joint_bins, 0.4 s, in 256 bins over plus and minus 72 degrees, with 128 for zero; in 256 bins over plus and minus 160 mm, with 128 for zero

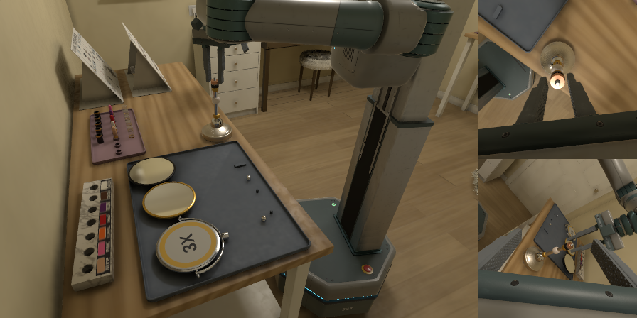R joints 76 86 -84 107 -22 73 -143, 435 -334 307, -10 94 -33, 61 32 72, 128. L joints 94 3 -91 94 -86 89 153, 533 -109 226, 0 0 -100, 89 -45 0, 36. Torso joints 743. Base. Camera 561 920 614, -9 -81 -58, -99 11 0

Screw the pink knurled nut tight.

128 128 128 128 128 128 128 255 128 128 128 129 127 128 136 5 128 128 128 128
